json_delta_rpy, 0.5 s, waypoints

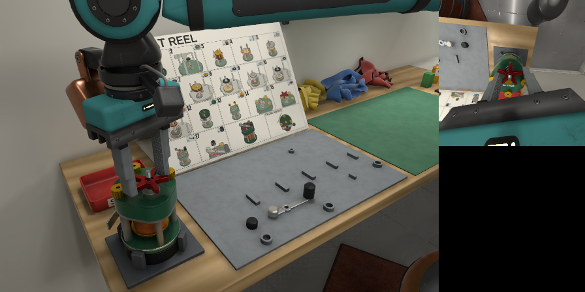R 786 340 154, 0 1 -100, 38 92 1, 46. Camera 579 667 409, 26 -83 -49, -96 -29 -2

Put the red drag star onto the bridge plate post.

{"arm": {"position": {"x": 1.7, "y": -5.5, "z": -2.2}, "rotation": {"roll": -0.5, "pitch": 0.1, "yaw": -70.9}, "grip": 0.36}}
